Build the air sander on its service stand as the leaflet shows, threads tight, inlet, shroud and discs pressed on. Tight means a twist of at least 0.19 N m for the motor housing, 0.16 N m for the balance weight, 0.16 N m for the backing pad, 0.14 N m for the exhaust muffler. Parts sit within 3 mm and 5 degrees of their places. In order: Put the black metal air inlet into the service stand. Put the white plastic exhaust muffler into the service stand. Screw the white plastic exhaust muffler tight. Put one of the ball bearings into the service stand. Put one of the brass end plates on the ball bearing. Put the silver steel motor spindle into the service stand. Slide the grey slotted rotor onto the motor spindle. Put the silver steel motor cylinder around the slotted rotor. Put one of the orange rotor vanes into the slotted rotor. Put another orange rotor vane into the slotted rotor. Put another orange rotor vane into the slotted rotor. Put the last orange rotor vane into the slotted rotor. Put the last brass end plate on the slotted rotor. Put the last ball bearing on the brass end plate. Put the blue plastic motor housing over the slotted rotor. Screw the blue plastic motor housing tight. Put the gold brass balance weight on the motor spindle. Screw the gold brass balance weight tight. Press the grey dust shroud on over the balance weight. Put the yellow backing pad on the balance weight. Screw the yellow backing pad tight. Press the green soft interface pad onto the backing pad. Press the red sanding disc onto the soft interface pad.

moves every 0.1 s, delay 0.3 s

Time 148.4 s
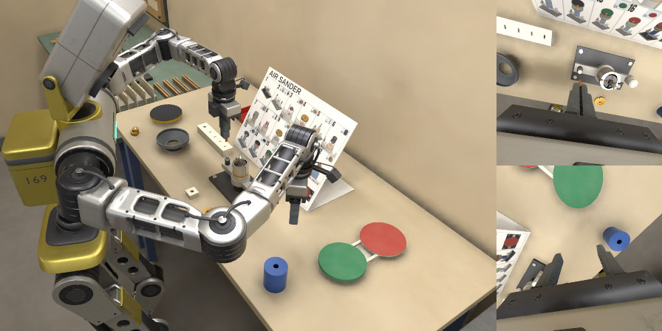C537 R531690455500600500488500401064e491649396 L485687531499600500555501416002e437637588

L506517482
L503516493
L500510498
L499504500
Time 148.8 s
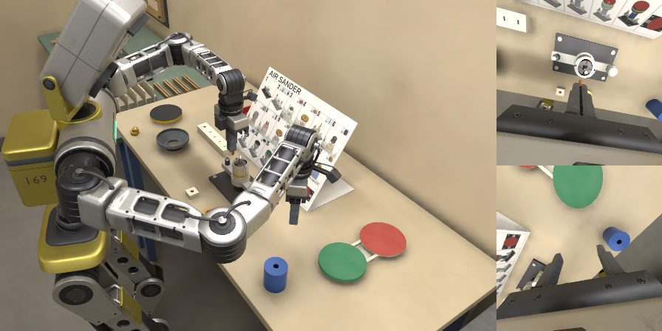C537 R531690455500600500488500401064e491649396 L490688516499600500555501416002e450636576

hold
hold
hold
hold
hold
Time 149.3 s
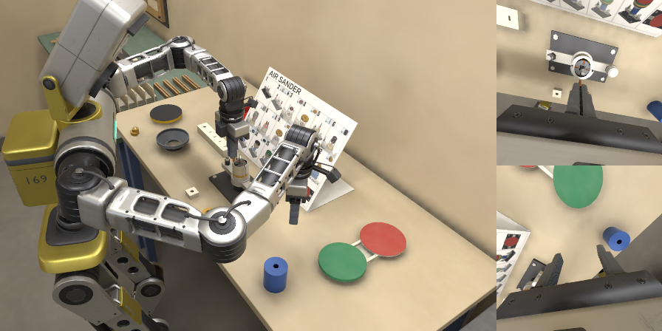C537 R531690455500600500488500401064e491649396 L491692515500600500555500416002e451638575

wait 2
L505505503
L508509505
L506512503
L502513501
L500514500
L499514500
